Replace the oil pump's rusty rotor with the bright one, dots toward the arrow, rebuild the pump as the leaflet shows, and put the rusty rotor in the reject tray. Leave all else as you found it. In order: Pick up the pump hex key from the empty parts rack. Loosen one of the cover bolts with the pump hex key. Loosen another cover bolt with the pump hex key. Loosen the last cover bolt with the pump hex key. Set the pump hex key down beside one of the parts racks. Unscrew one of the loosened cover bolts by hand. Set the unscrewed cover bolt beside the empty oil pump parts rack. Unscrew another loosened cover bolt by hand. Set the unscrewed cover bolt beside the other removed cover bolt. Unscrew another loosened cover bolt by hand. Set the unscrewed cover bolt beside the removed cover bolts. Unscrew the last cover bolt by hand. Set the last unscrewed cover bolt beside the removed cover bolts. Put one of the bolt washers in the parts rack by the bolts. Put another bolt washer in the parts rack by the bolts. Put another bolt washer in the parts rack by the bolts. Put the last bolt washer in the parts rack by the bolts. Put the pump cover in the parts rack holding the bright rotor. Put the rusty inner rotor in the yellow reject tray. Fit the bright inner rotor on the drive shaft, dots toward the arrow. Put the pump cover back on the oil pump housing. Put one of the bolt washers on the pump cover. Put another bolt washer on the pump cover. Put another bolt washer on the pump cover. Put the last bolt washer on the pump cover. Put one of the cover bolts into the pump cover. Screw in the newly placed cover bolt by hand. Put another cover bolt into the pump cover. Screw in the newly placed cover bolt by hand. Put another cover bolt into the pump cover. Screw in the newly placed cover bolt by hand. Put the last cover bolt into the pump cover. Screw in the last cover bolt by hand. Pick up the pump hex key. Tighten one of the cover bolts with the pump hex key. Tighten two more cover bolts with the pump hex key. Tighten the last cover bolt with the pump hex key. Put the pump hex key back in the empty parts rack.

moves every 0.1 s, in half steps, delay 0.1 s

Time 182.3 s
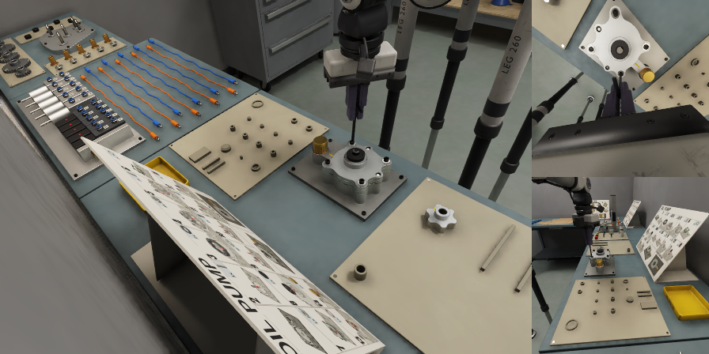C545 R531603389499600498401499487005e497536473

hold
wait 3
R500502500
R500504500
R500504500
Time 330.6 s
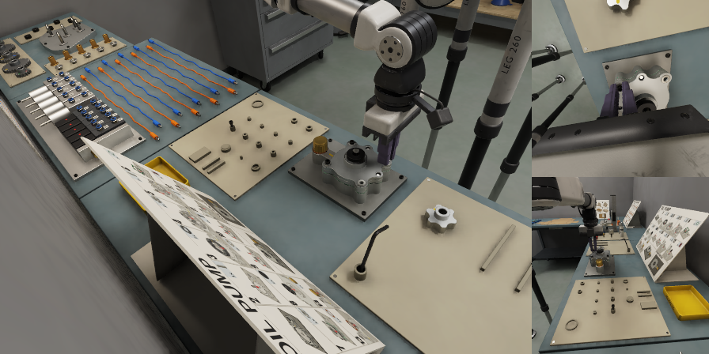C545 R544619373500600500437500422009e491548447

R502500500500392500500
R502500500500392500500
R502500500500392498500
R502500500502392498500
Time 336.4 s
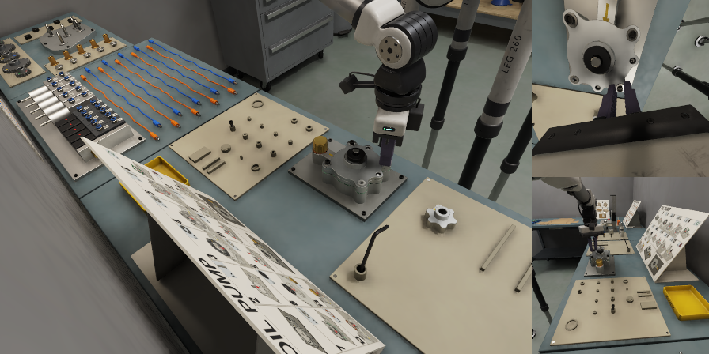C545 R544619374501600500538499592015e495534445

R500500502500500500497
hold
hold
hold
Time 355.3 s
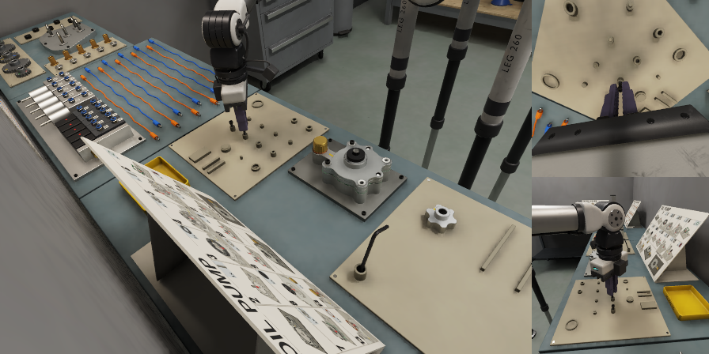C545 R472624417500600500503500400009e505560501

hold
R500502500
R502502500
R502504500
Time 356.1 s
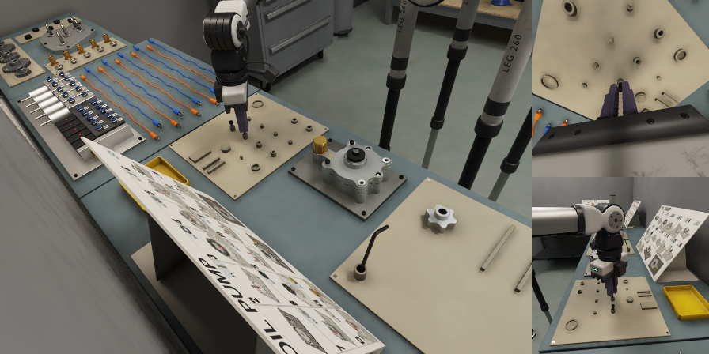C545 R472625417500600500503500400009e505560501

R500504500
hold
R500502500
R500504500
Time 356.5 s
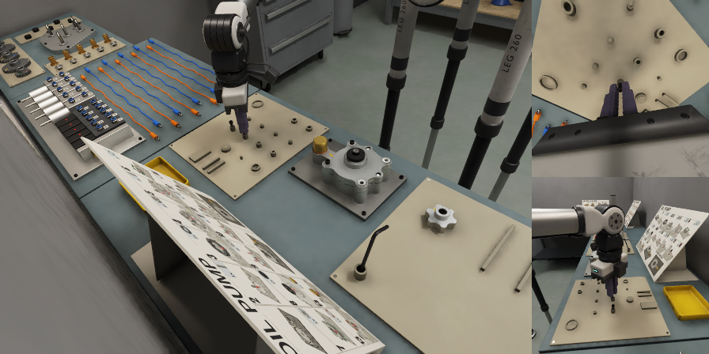C545 R472625417500600500503500400009e505561501

R500504500
R500504500
hold
R500502500
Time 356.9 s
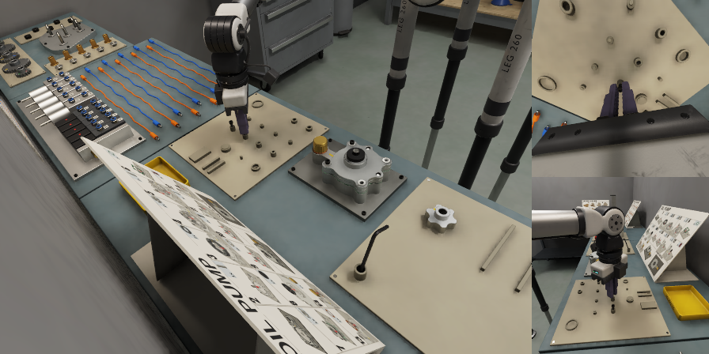C545 R472626417500600500503500400009e505561501

R500504500
hold
R500504500
R500500500
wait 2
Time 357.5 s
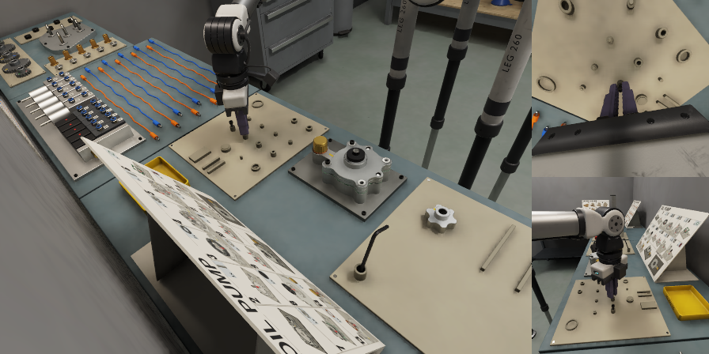C545 R472627417500600500503500400009e505561501

hold
hold
hold
R500500500500500500508
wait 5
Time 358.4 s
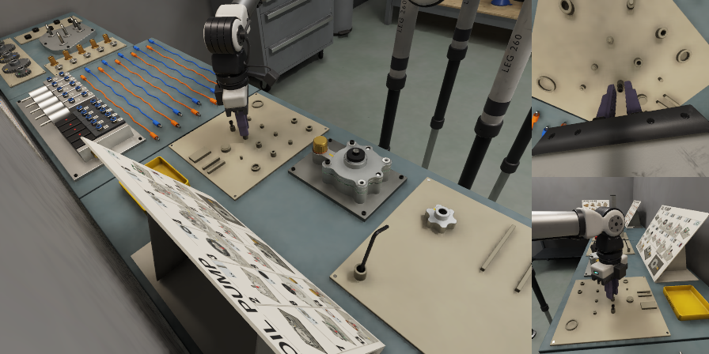C545 R472627417500600500503500400017e505561501

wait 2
R500482500
R502466498500502500500
R514464493500510500500
R526470489500520500500
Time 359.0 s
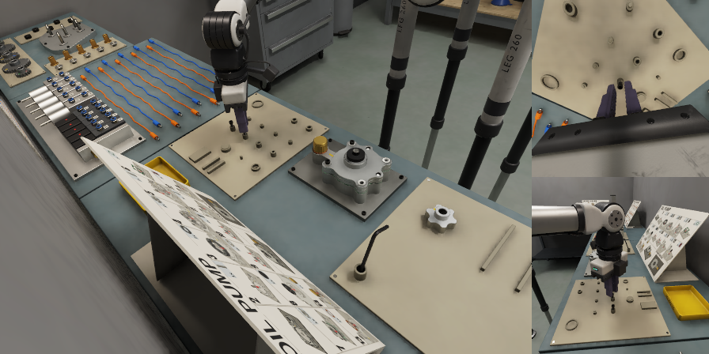C545 R472623417500600500502500400017e505559501

R535478485500528500500
R541486482500534500500
R543490480500536498500
R545490480500534498500
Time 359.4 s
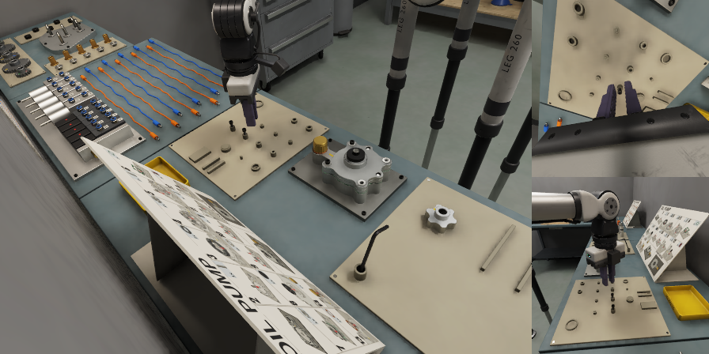C545 R479618414500600500482500402017e505556501

R545490482500534500500
R545490482500534500500
R545488480500536500500
R543488480500536500500
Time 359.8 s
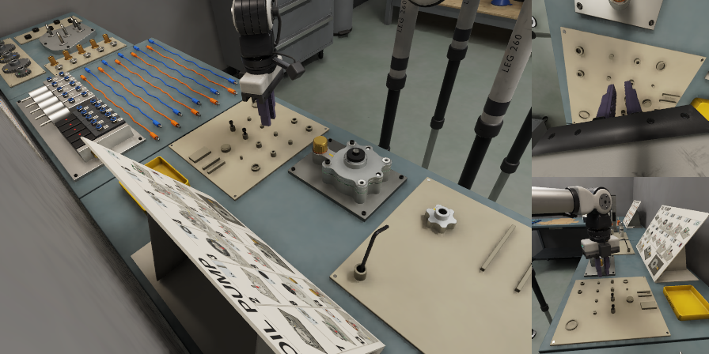C545 R489616410500600500457500410017e504554499

R543488480500534500500
R543488480500534498500
R543488478500534498500
R543488478500534500500
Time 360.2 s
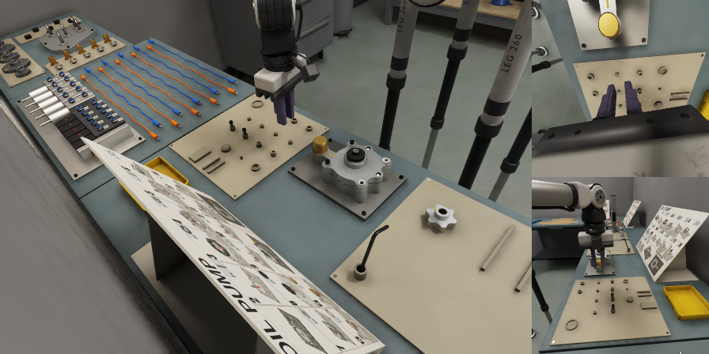C545 R499613406500600500435501424017e502550496

R543488480500536500500
R543490480500536500500
R545496476500534500500
R551500470500534500500
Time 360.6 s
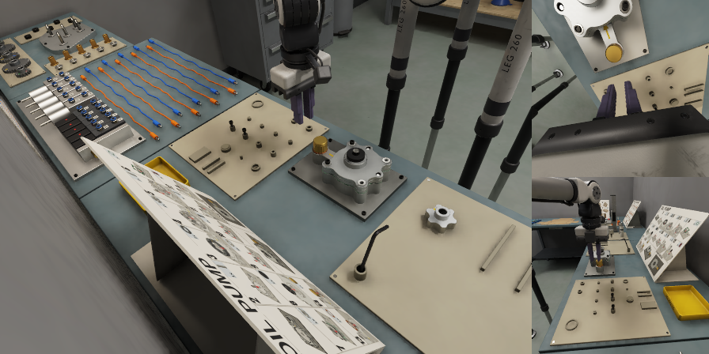C545 R508611401500600501417500444017e501546491

R553502468500536500500
R553504468500536498500e484496457
R553504468498534498500
R553506468498534500500
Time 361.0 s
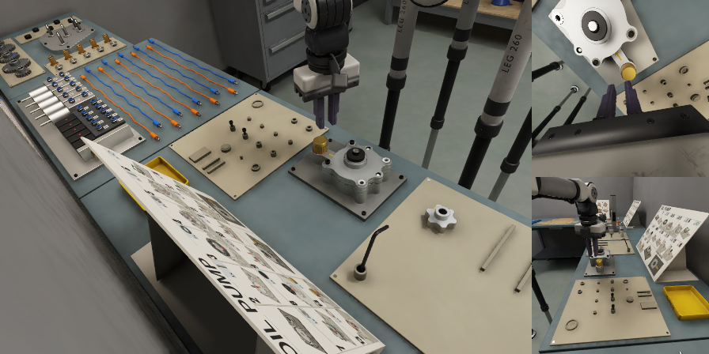C545 R519611394500600501405501468017e497544482

R545510472500532500500
R535516479500528500500
R522524487500520500500
R510526494500514500500
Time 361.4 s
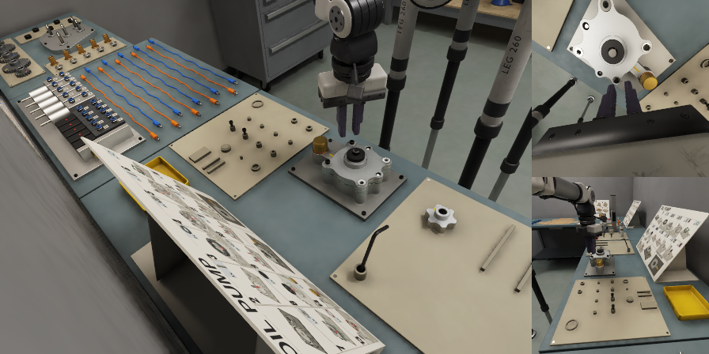C545 R529613388500600500400500491017e495542471

R502518498
hold
R500500502500502500500
hold
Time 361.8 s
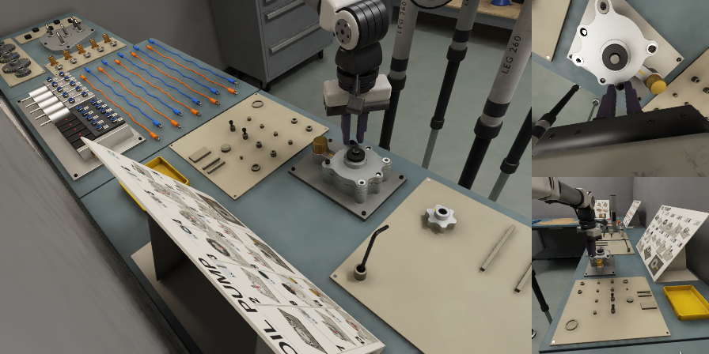C545 R530617388500600500400500498017e494543469

R500500500
hold
R498504500
R498508500
R498508500
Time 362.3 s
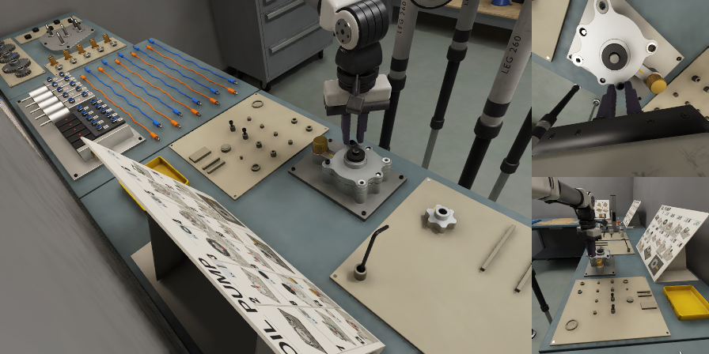C545 R530617388500600500400500499017e494543469

R500506500500498500500
hold
hold
R498500500
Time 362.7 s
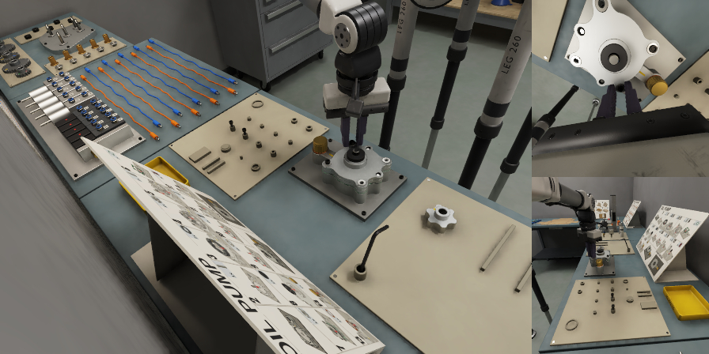C545 R530619388500600500400500498017e494544469

hold
R500500500500500500494
hold
R500500500500500500494
hold
R500500500500500500497
hold
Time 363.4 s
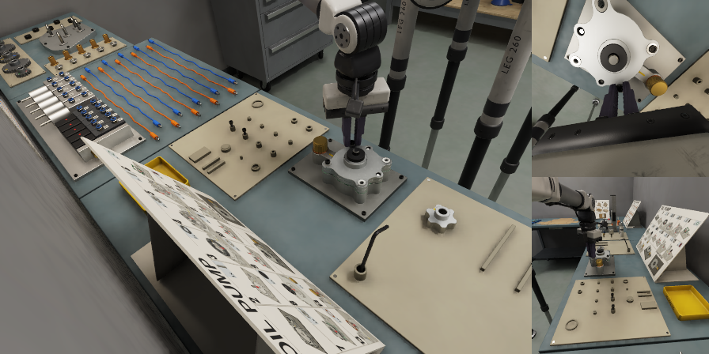C545 R530619388500600500400500498011e494544469

R500500500500496500497
R500500500500478500500
R500500500500452500500
R498500500500426500500
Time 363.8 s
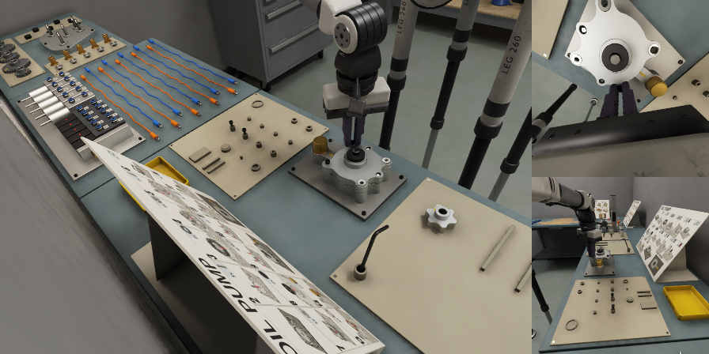C545 R530619388500600500400500491009e494544469

R498500500500406500500
R498500500500400500500
R498500500500398500500
R498500500500396500500
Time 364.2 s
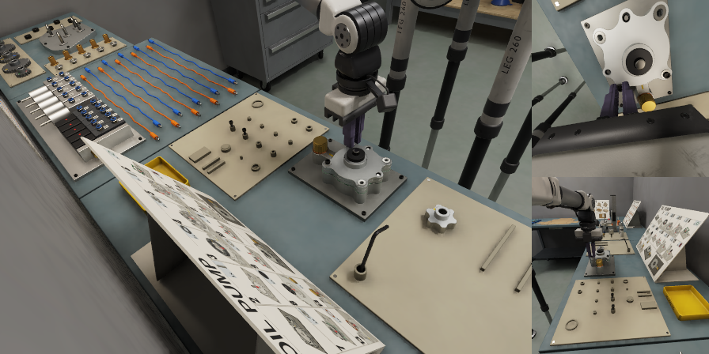C545 R530619388500600500426500432009e493547470

R498500500500396500500
R498500500500398500500
R498498500500398500500
R498498500500398500500
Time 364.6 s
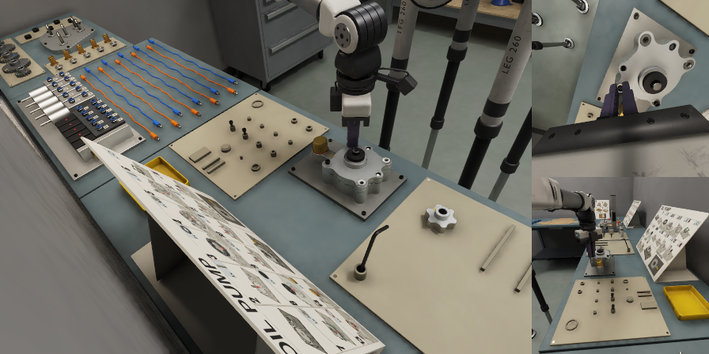C545 R530619388500600500495500400009e493550470

R500500500500398500500
R500500500500396500500
R500500500500396500500
R500500500500398500500
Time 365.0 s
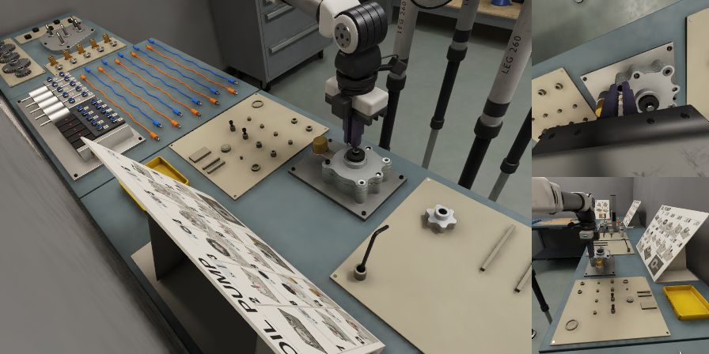C545 R530619388500600501567500425009e492553470

R500500500500402500500
R500500500500416500500
R500500500500436500500
R500500500500466500500
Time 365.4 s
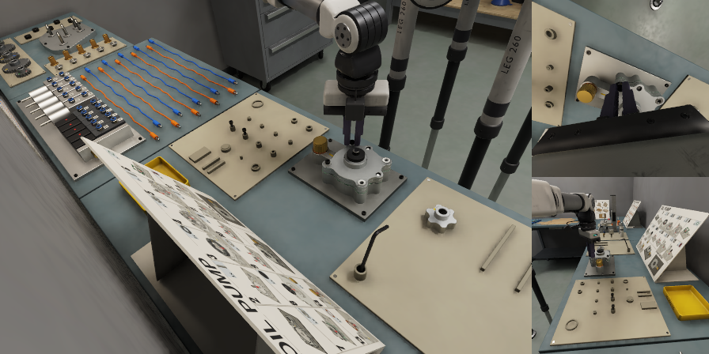C545 R530619388500600500599500487009e492555470

hold
hold
R500500500500500500506
hold
hold
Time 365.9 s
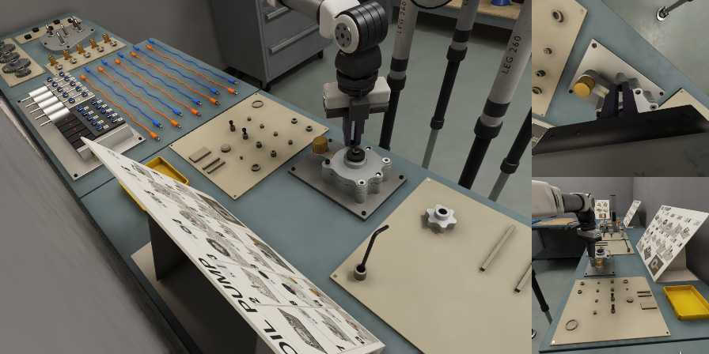C545 R530619388500600500600500503009e492555470

hold
R500500500500504500500
R500500500500524500500
R500500498500550500500
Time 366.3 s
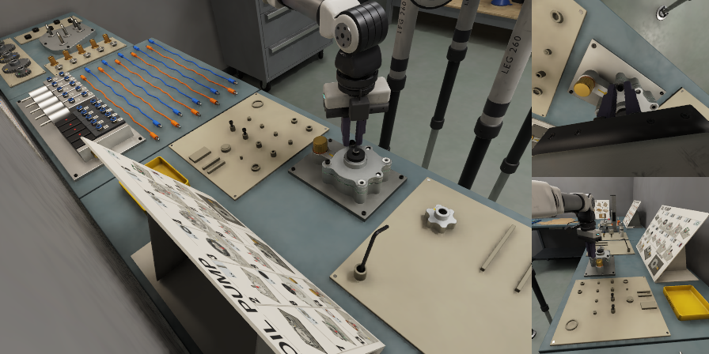C545 R530619388500600500600500499015e492555470

R498500500500578500500e500498500
R498500500500598500500
R500500500500606500500
R500500500500608500500
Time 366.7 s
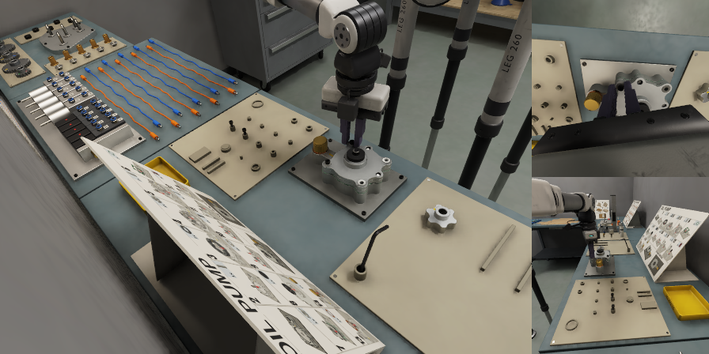C545 R530619388500600501581500441015e492554470

R500500500500608500500
R502500500500608500500
R502500500500608500500
R500500500500606500500
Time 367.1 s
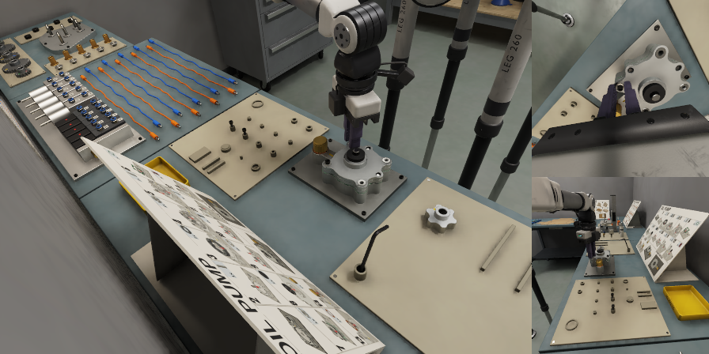C545 R530619388500600501513501401015e493551470

R498500500500606500500e502492502
R498498500500608500500
R500498500500608500500
R500500500500608500500
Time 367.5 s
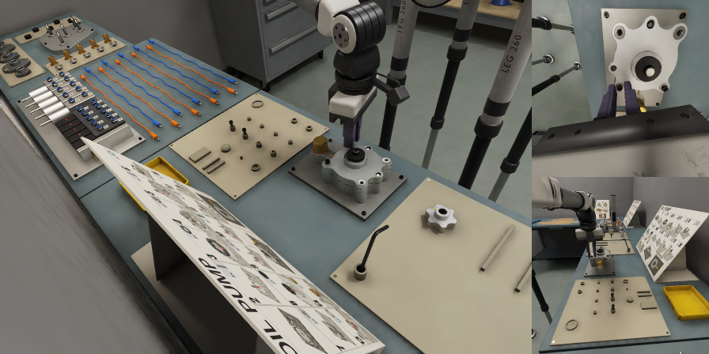C545 R530618388501600501437501423015e493548470

R500500500500608500500
R500500500500608500500
R502500500500608500500e502488498
R502500500500608502500
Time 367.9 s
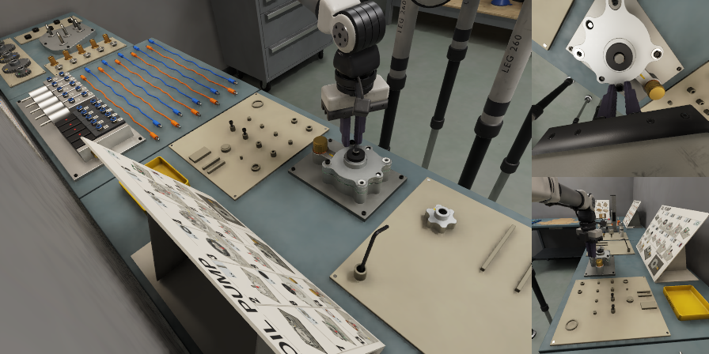C545 R530618388501600500400501493015e494544470

R500500500500606502500
R500500500500606500500
R500500500500608500500
R500500500500608500500
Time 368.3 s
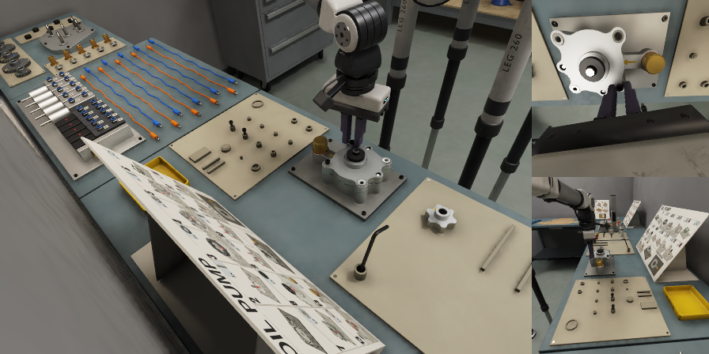C545 R530619388500600500426500567015e495540469

R500500500500608500500
R498500500500608500500
R500500500500608500500e502494500
R500500500500604500500e494524504
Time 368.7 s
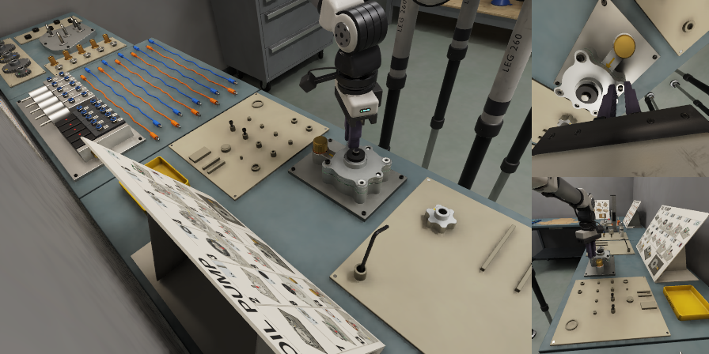C545 R530619388500600500498500600015e496535468

R500500500500588500500
R500500500500566500500
R500498500500536500500
hold
